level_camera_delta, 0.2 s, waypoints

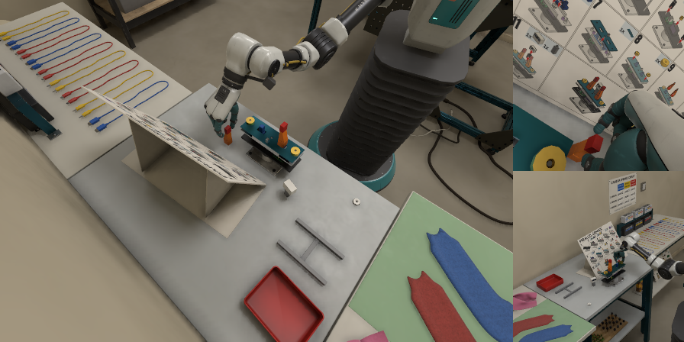R -80 559 466, 0 100 1, -65 1 -76, 17, tips 16 25 124, 16 69 126, 7 44 65, -10 42 58, -22 41 52. Base. Camera 630, 2 87 50, 100 -2 0

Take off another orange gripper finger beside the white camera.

R502475500498501501505t500496500i500504500m500500506r500499505l500499504 B500500500
